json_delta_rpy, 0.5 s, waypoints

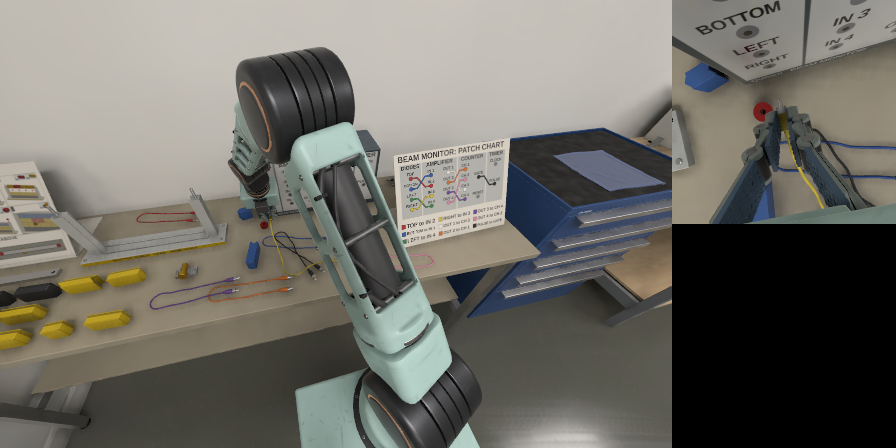R 618 188 74, 37 -1 -93, -4 -100 0, 11. Base. Head -14 46. Camera -2 116 636, 68 -17 -72, -25 -97 0

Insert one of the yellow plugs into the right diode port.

{"arm": {"position": {"x": 8.9, "y": -0.2, "z": -2.1}, "rotation": {"roll": 0.2, "pitch": -0.7, "yaw": -0.1}, "grip": 0.00}, "head": {"pan": 0.0, "tilt": -0.1}}
